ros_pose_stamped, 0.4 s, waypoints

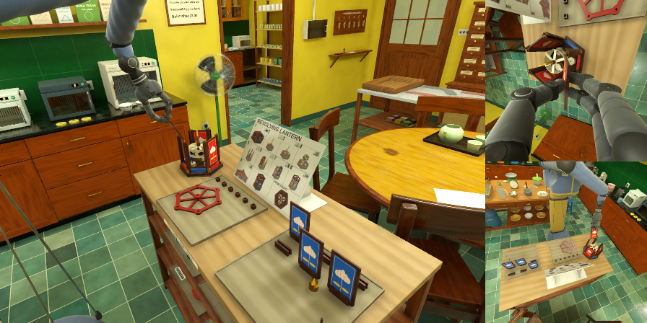R 756 107 298, 40 -5 -91, -91 10 -40, 0, tips 0 -11 176, 15 11 177, -15 11 178. Base. Camera 306 -1089 679, 52 72 -45, 80 -60 -5
pose: {position: {x: 0.7564, y: 0.1067, z: 0.2979}, orientation: {x: -0.653, y: 0.729, z: -0.156, w: 0.135}}
gripper: {position: 0.0000}
thumb: {thumb_x: 0.0000, thumb_y: -0.0108, thumb_z: 0.1757}
index: {index_x: 0.0152, index_y: 0.0109, index_z: 0.1775}
middle: {middle_x: -0.0152, middle_y: 0.0105, middle_z: 0.1778}
base: {forward: 0.0000, left: 0.0000, turn_left: 0.000}

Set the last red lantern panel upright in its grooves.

pose: {position: {x: 0.7574, y: 0.1036, z: 0.2915}, orientation: {x: -0.652, y: 0.733, z: -0.148, w: 0.125}}
thumb: {thumb_x: 0.0000, thumb_y: 0.0084, thumb_z: 0.1662}
index: {index_x: 0.0152, index_y: -0.0025, index_z: 0.1715}
middle: {middle_x: -0.0152, middle_y: -0.0037, middle_z: 0.1713}
base: {forward: 0.0000, left: -0.0001, turn_left: -0.001}
